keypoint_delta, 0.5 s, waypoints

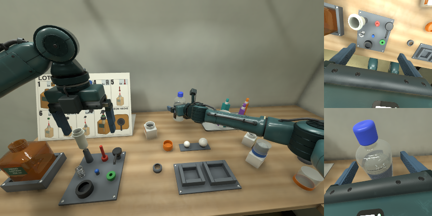R 94 342 611, -27 34 90, 96 0 28, 110. L -198 224 274, 0 100 0, 100 0 9, 110. Base. Head -5 30. Camera 464, 0 50 87, 100 0 0

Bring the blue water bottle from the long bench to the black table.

R500500500548500514452500485 L500500500 B500500500
